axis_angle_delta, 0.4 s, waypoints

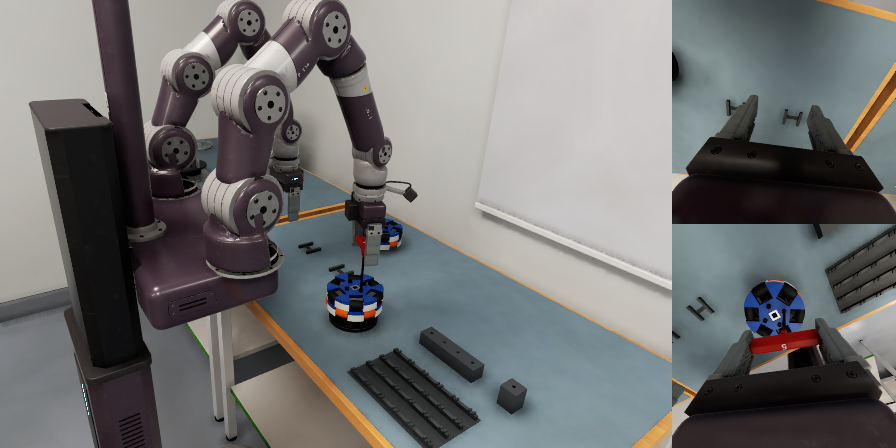R 362 -145 193, 0 0 -100, -37 -93 0, 83. L 356 187 163, 0 0 -100, 1 100 0, 70. Base. Camera -246 -859 669, 54 73 -41, 81 -58 4

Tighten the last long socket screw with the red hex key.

right position: -0.1 -0.1 -0.3; rotation: 0.00 0.00 -1.00 38.8; gripper: 7.4
left position: 0.0 0.0 0.0
base: 0.0 0.0 0.0
